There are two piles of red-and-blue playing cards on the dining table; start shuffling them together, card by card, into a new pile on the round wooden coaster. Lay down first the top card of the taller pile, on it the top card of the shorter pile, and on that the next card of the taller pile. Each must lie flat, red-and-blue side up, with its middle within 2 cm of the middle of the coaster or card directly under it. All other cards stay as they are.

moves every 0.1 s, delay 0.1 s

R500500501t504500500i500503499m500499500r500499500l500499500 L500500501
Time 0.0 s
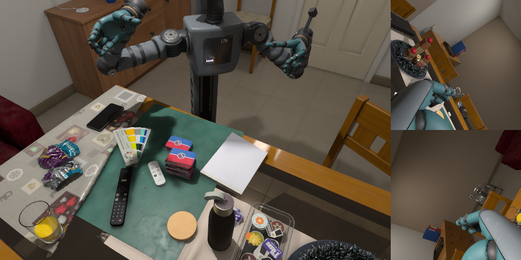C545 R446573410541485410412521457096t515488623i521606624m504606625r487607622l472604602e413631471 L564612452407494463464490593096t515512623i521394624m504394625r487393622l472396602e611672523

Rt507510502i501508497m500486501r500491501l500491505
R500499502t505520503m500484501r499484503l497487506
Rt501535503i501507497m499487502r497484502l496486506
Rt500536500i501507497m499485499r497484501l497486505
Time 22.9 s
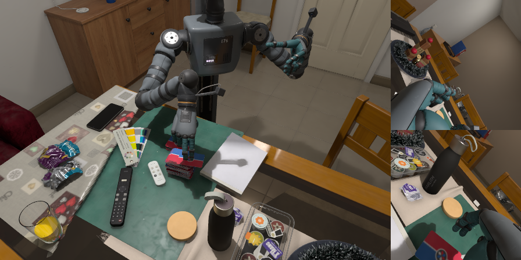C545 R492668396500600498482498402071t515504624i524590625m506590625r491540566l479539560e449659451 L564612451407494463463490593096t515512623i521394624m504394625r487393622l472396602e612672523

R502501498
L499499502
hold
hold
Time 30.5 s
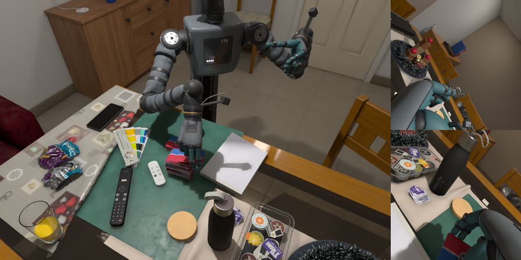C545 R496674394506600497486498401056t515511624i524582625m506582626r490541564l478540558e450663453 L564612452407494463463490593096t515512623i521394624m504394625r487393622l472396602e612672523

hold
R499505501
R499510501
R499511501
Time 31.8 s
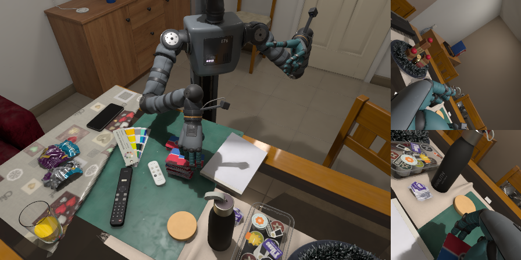C545 R496677394506600497486498401056t515511624i524582625m506582626r490541564l478540558e450665454 L564612452407494463463490593096t515512623i521394624m504394625r487393622l472396602e612672523

R500492501
R500491501
R499490500
R499491499
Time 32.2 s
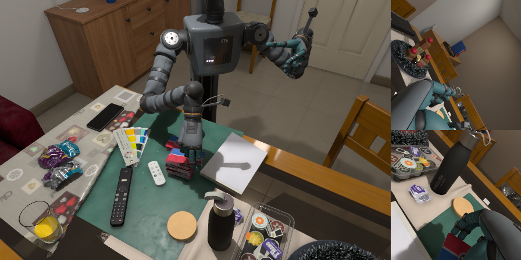C545 R496674394506600497486498401056t515511624i524582625m506582626r490541564l478540558e450663453 L564612452407494463463490593096t515512623i521394624m504394625r487393622l472396602e612672523

R499493499
R499492497
R498491494500500499500
R498492491499500499500
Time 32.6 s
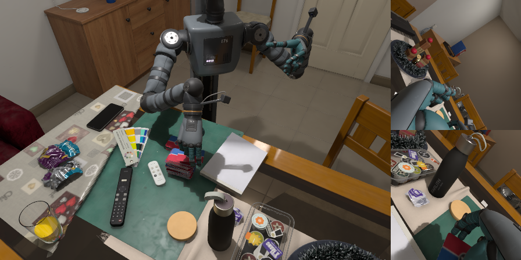C545 R496671392507600497486498401056t515511624i524582625m506582626r490541564l478540558e451661451 L564612452407494463463490593096t515512623i521394624m504394625r487393622l472396602e612672523

R497493487498499499500
R496496481498499499500
R496499477498500498500
R496502475498499498500
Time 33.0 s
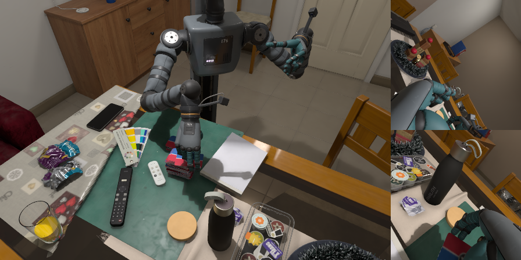C545 R495669384509599495487496401056t515511624i524582625m506582626r490541564l478540558e452659449 L564612452407494463463490593096t515512623i521394624m504394625r487393622l472396602e612672524

R495504473497499498500
R495505473497499498500
R496506473497500498500
R496508473497500498500
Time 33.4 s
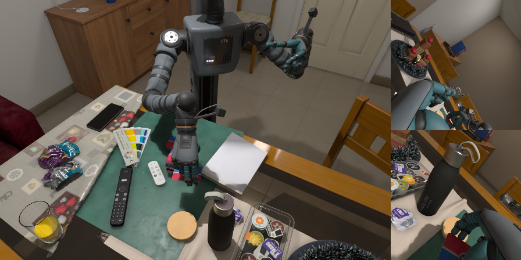C545 R493671371512599492488494401056t515511624i524582625m506582626r490541564l478540558e455656448 L564612452407494463463490593096t515512623i521394624m504394625r487393622l472396602e612672524

R496510474497499498500
R495512475497499498500
R495512475497499498500
R496514476497500498500
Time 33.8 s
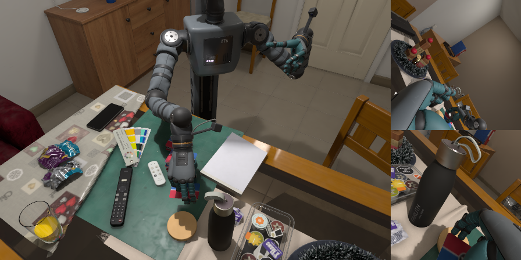C545 R491677359515598490489491401056t515511624i524582625m506582626r490541564l478540558e459654446 L564612452407494463463490593096t515512623i521394624m504394625r487393622l472396602e612672524

R496516477496500498500
R497517481496499498500
R497516484
R498516488498500499500
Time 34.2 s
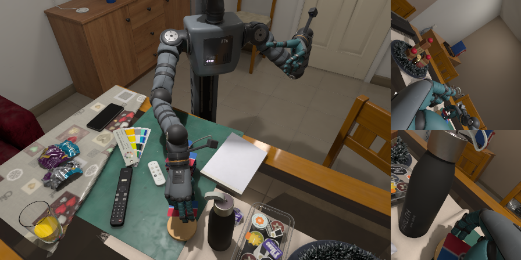C545 R490684349517597486490488401056t515511624i524582625m506582626r490541564l478540558e464651444 L564612452407494463463490593096t515512623i521394624m504394625r487393622l472396602e612672524

R499515492498500499500
R498513496498500499500
R499511498498500499500
R499509500
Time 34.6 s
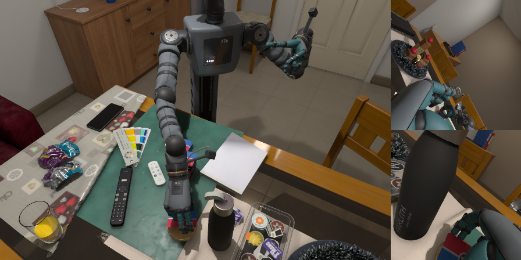C545 R490690346519597484490486402056t515511624i524582625m506582626r490541564l478540558e467650443 L564612452407494463463490593096t515512623i521394624m504394625r487393622l472396602e612672524

R499506502499500499500
hold
R499500502
hold
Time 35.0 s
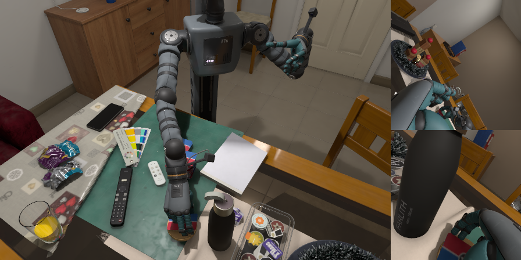C545 R490692346520597483490485402056t515511624i524582625m506582626r490541564l478540558e467650444 L564612452407494463463490593096t515512623i521394624m504394625r487393622l472396602e612672524

hold
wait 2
R499499503
R499499504
hold
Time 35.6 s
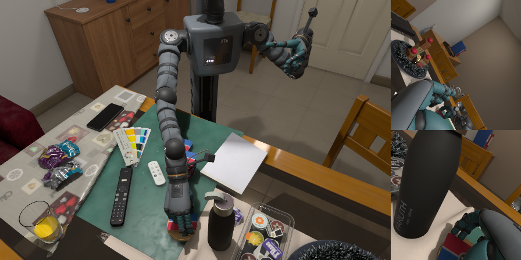C545 R490692346520597483490485402056t515511624i524582625m506582626r490541564l478540558e467651444 L564612452407494463463490593096t515512623i521394624m504394625r487393622l472396602e612672524

hold
hold
Rt500501500m500499500
Rt499500500i500499500m500499500
Rt500499500i500501500m500501500
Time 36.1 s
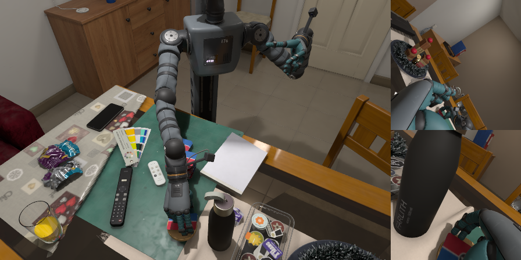C545 R490692346520597483490485402056t515511624i524582625m506582626r490541564l478540558e466651444 L564612452407494463463490593096t515512623i521394624m504394625r487393622l472396602e612672524

Rt500498500i500502500m500502500
Rt500497500i500503500m500503500
Rt500496500i500504500m500505500
Rt500496500i500505500m500505500r500500501l500500501
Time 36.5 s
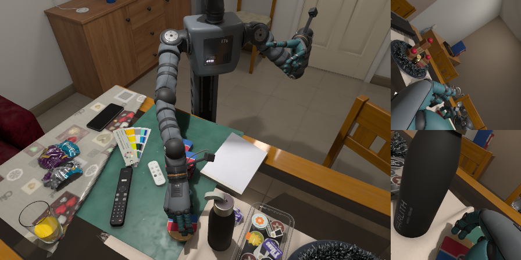C545 R490692346520597483490485402063t515508624i524585625m506585626r490541564l478540558e466651444 L564612452407494463463490593096t515512623i521394624m504394625r487393622l472396602e612672524

Rr500500502
hold
Rl501500501
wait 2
R500492502l500499501
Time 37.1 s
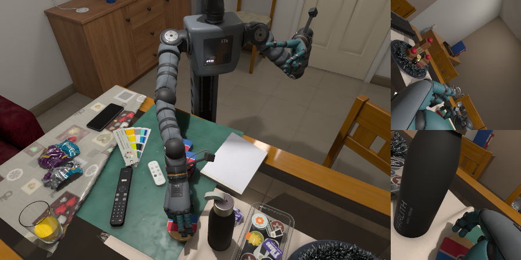C545 R490692346520597483490485402069t515505624i524589625m506588626r490541566l479540559e466651444 L564612452407494463463490593096t515512623i521394624m504394625r487393622l472396602e612672524

R500484503
R499476505
R498473510
R497469517e481502503
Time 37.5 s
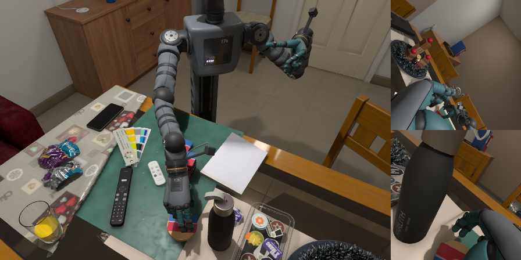C545 R490683348520597483490485402069t515505624i524589625m506588626r490541566l479539560e463651444 L564612452407494463463490593096t515512623i521394624m504394625r487393622l472396602e612672524

R497470522
R498481516
R499494507
hold
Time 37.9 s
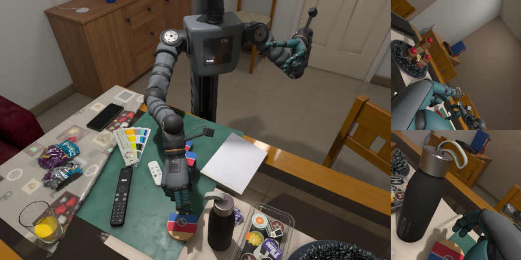C545 R489674354520597483490485402069t515505624i524589625m506588626r490541566l479539560e457652446 L564612452407494463464490593096t515512623i521394624m504394625r487393622l472396602e612672524

hold
hold
hold
R500499500
hold
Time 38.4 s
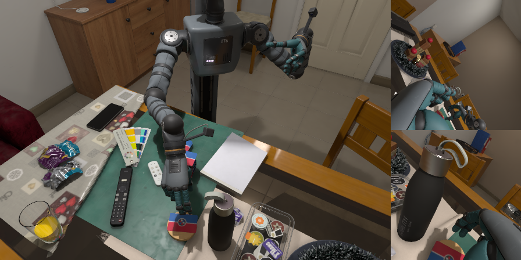C545 R489674354520597483490485402069t515505624i524589625m506588626r490541566l479539560e457652445 L564612452407494463463490593096t515512623i521394624m504394625r487393622l472396602e612672524

hold
hold
R499497501 L500497501
R499490501e503489499 L500491501e500491499
R500483502e503481499 L499484501e498484500
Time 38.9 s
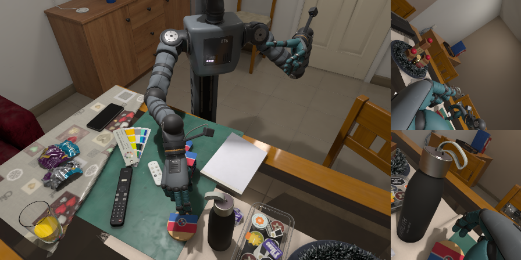C545 R489671353520597483490485402069t515505624i524589625m506588626r490541566l479539560e457650445 L564609451407494463463490593096t515512623i521394624m504394625r487393622l472396602e612670523

R500480502e502478499 L499481502e498481500
R499483502e502482499 L499483502e499484500
R499490501e503489499 L500490501e500490500
L500497501
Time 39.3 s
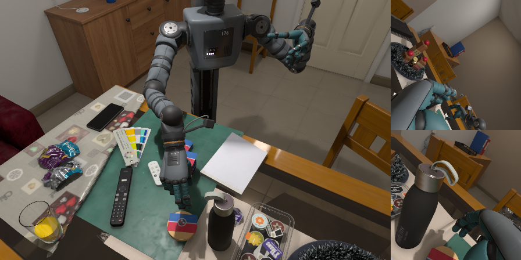C545 R489665353520597483490485402069t515505624i524589625m506588626r490541566l479539560e457643445 L564604452407494463463490593096t515512623i521394624m504394625r487393622l472396602e611663524

hold
hold
hold
Rt507507500i497505500m498492500r500494499l502497500
Rt506523500i497511499m497490501
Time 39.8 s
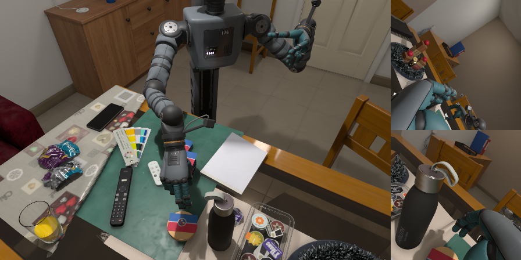C545 R489666353520597483490485402069t515505624i524589625m506588626r490540566l479539560e457643445 L564603452407494463463490593096t515512623i521394624m504394625r487393622l472396602e611663524

Rt504524500i499515497m498488499r500495500l502497501
Rt502533493i501515496m500485496r500497502l502498502
Rt503534486i501515495m501486496
Rt504532483i501512496m501486495l501499501
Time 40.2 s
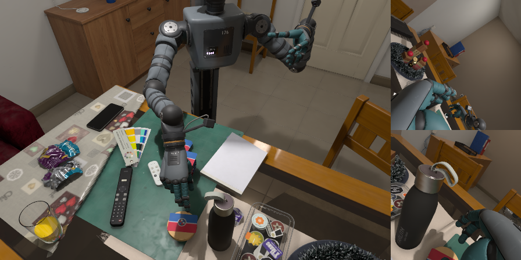C545 R489666353520597483490485402036t521538621i522607622m504571623r491534567l480534561e457643445 L564603452407494463463490593096t515512623i521394624m504394625r487393622l472396602e611663524

Rt504528480i501508497m500487494
Rt504522481i500506498m500487494
Rt503518483i500505498m500488493
Rt502513487i500506497m501489492
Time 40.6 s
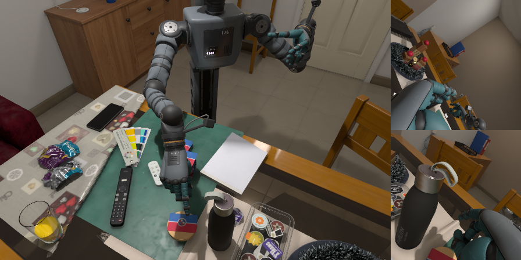C545 R489666353520597483490485402000t527573598i523619618m504553616r491533568l480534562e457643445 L564603452407494463463490593096t515512623i521394624m504394625r487393622l472396602e611663524

Rm501489491
Rm500490490
R499499505500499500500m499491490
R495500520499495501500m500492490
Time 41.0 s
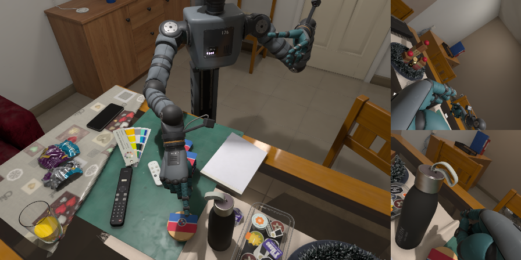C545 R489666353520597483490485402000t528583588i523624615m505539604r491533568l481534562e457644446 L564603451407494463463490593096t515512623i521394624m504394625r487393622l472396602e611663524

R490501537498490502500m500493490
R486503547498487503500m501493489
R486504551498486503500m501496491
R486506552498485503500m501498493
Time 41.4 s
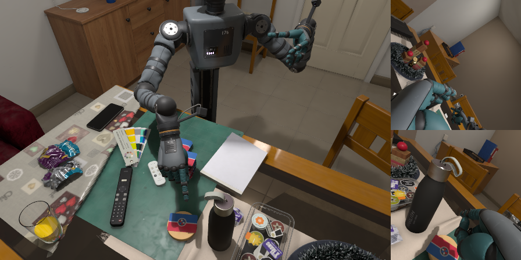C545 R484667373519597483509481402000t528584587i523624615m505529589r491533568l481534562e440653457 L564603452407494463464490593096t515512623i521394624m504394625r487393622l472396602e611663524

R486507551498485503500m500500495
R487508551498485502500m500501496
R487508551498485502500m500502496e459491539
R487508549498486503500m500502496
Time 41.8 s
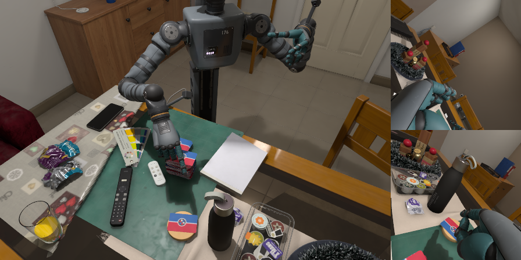C545 R479670392519597483528478407000t528584588i523624615m506530583r491533568l481534562e421653474 L564603452407494463464490593096t515512623i521394624m504394625r487393622l472396602e611663524

R488508547498487503500m500502496e463473540
R490507541499488502500m500502496e469468535
R493506535499490502500m500502496e481481529
R494506531499491502500m500502496e492501528
